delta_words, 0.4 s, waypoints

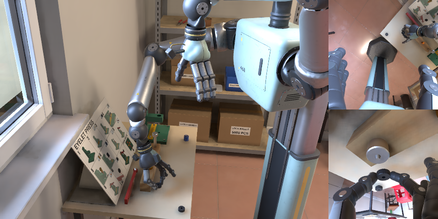R -12 895 1053, 34 91 -25, 61 -1 79, 19, tips 0 -19 145, 23 79 145, 0 18 146, -23 79 145. L 89 401 920, -1 100 0, -50 0 86, 126, tips 0 76 145, 23 -74 147, 0 -74 147, -23 -74 147. Base. Camera 944, 1 47 88, 100 -1 0

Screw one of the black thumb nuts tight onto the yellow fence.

R right 14 up 29 away 34 cw 2 close 15t500516494i500499500m500476490r500499500 L right 0
